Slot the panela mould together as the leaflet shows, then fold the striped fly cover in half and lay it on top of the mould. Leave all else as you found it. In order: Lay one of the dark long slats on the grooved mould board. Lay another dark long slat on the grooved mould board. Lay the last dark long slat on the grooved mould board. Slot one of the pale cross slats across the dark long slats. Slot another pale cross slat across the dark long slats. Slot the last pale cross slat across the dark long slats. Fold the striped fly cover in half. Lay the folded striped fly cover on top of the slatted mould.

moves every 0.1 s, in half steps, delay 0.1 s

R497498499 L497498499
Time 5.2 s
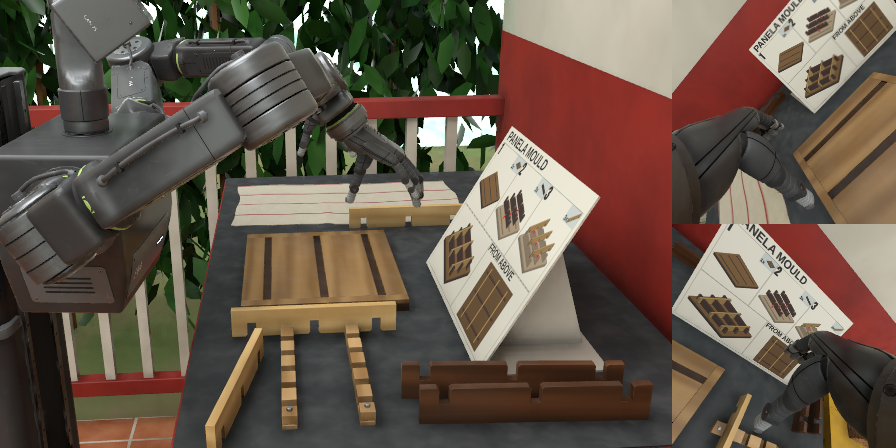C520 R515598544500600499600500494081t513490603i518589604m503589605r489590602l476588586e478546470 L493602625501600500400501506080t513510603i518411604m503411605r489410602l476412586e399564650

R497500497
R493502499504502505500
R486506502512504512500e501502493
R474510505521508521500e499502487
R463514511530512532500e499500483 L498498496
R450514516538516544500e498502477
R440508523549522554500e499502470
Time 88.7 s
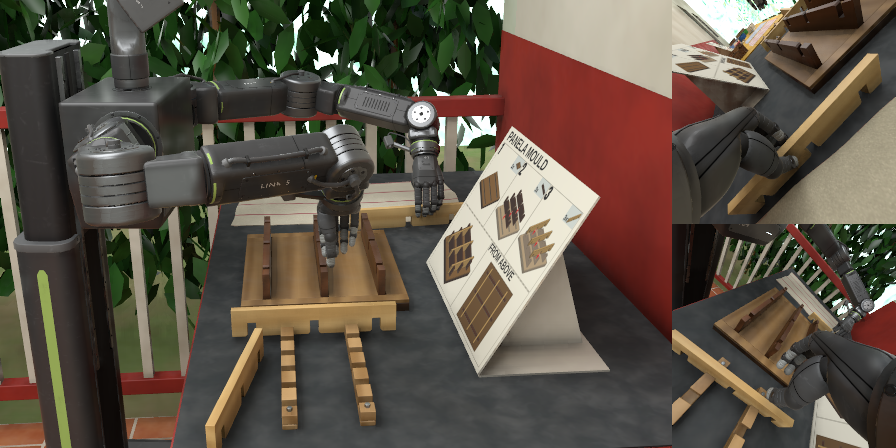C520 R495619536501600500492500600028t513519605i518559606m503559606r489560602l477562592e431575487 L543645663500600499500501600007t514471604i518451605m503452605r489454603l477455592e476589709

hold
L496482502
L496464500
L491440500e495470504
L484422499498502501500
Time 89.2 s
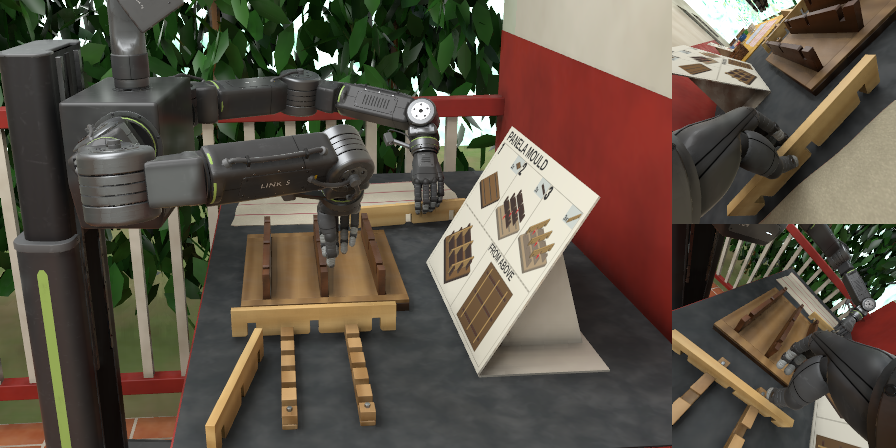C520 R495619536501600500492500600028t513519605i518559606m503559606r489560602l477562592e431575487 L542639663500600499500501600007t514471604i518450605m503452605r490454602l477455592e476587710

L472412491495508504500
L461412483494512507500t499484494r500503498
L447422472493514508500
L436434461493514508500e483472517
L425452453
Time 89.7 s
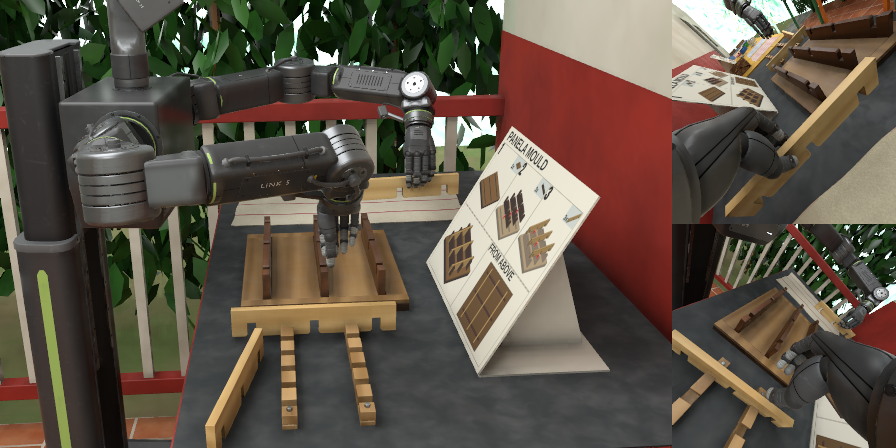C520 R495619536500600500492500600028t513519605i518559606m503559606r489560602l477562592e431575487 L535625659497600496506505600007t514471604i518450605m503452605r490455602l477455592e473581713

L419468449
L417482444
L416490442
L417492439
L418492437e486488513
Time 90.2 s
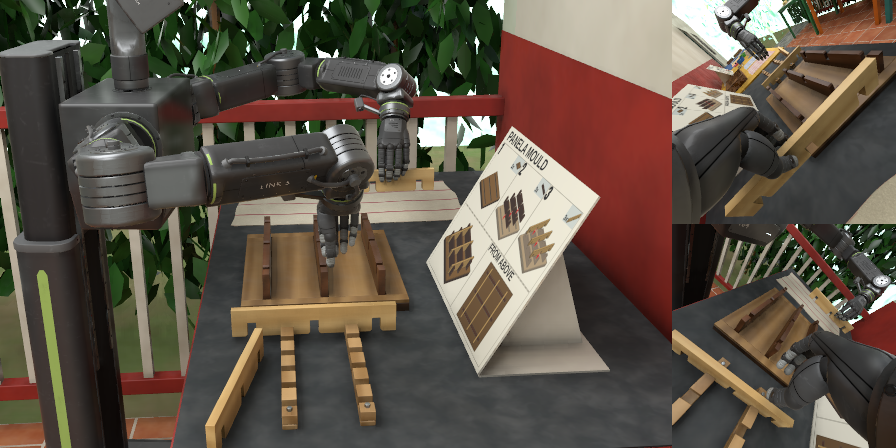C520 R495619536500600500492500600028t513519605i518559606m503559606r489560602l477562592e431576487 L520621649496600495509505599007t514471604i518450605m503452605r490455602l477455592e468578718

L419494434
L419496434t498484494r500502499
L418498432
L419498434
L426502440e505488491
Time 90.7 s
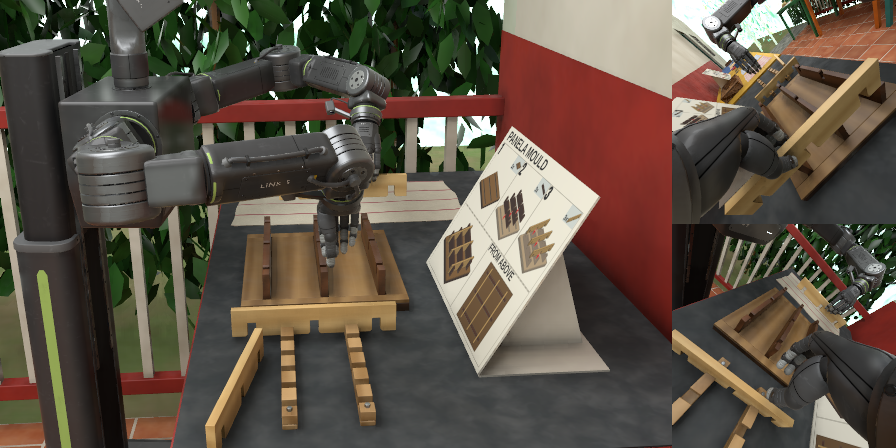C520 R495619536501600500492500600028t513519605i518559606m503559606r489560602l477562592e431575487 L504620636495600495508505599007t513471604i518450605m503452605r489454602l477455592e467576720

L437504445
L449506457
L461506468
hold
hold
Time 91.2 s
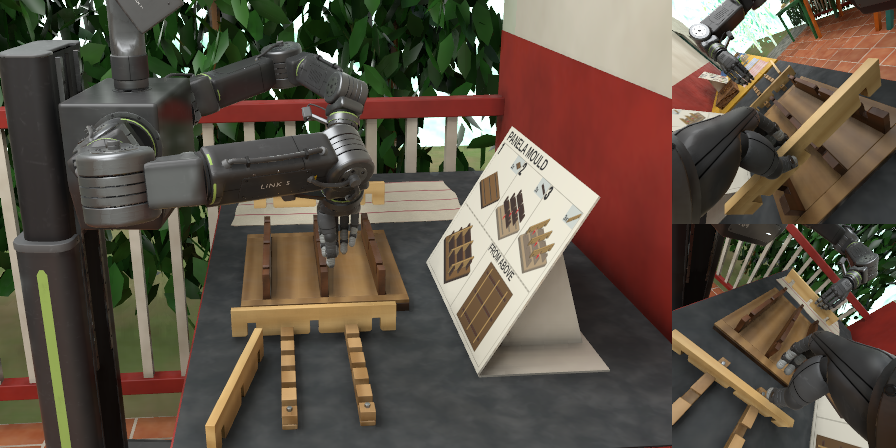C520 R495619536501600500492500600028t513519605i518559606m503559606r489560602l477562592e431576487 L495622627495600495509506599007t513471604i518450605m503452605r489454602l477455592e468574718

L495500498498500501500
hold
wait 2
L498500501
L497506499
L497510499
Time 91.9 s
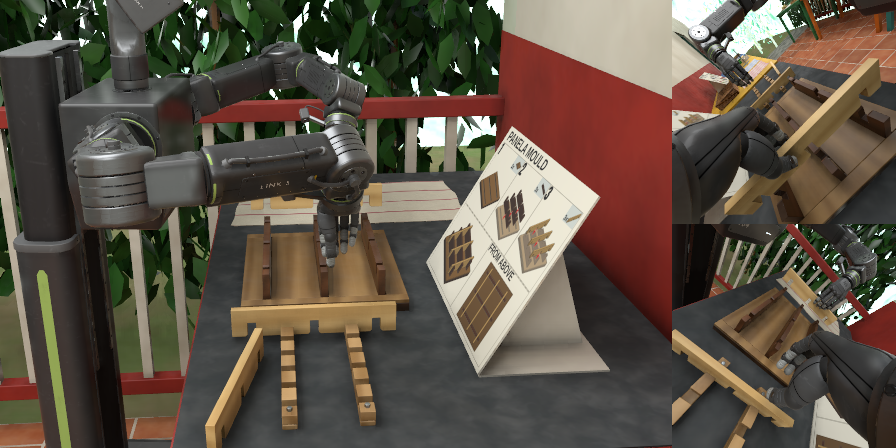C520 R495619536501600500492500600028t513519605i518559606m503559606r489560602l477562592e431576487 L494622627495600494508506599007t513471604i518451605m503452605r489454602l477455592e468574718

L497512499503500501500
L498514501
L498514501
L498514501
L496514502502500499500t498485494m500503499
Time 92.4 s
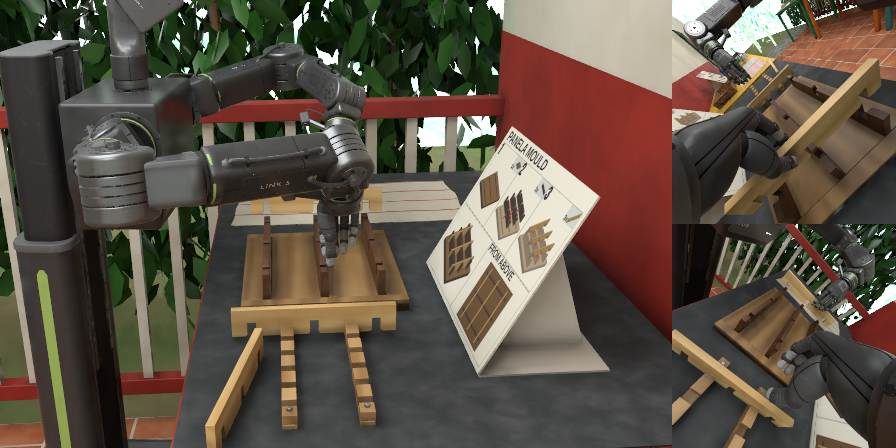C520 R495619536501600500492500600028t513519605i518559606m503559606r489560602l477562592e431576487 L494624627494600495508505600007t513471604i518450605m503452605r489454602l477455592e469575717

L496514502
L498514501
L497514499
L498514501
L498514501
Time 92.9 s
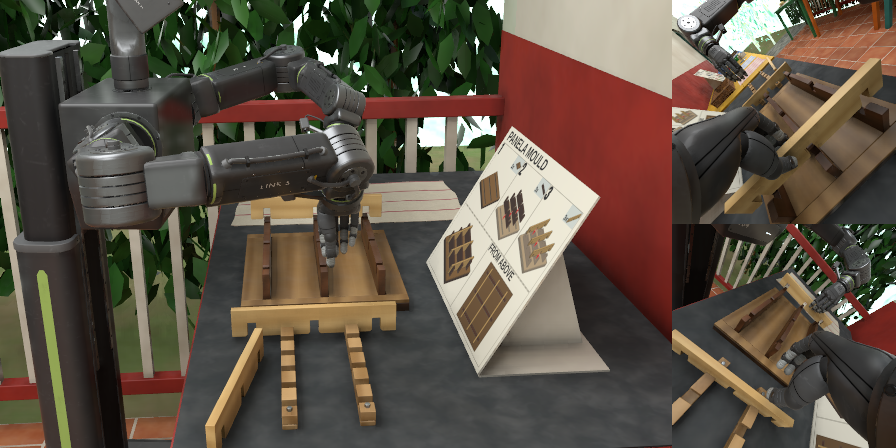C520 R495619536501600500492500600028t513519605i518559606m503559606r489560602l477562592e431576487 L494628627495600496509505600007t513471604i518451605m503452605r489454602l477455592e469576717

L498514501e503500497
L498516501
L498514501
L498514501
L498512501r501504498
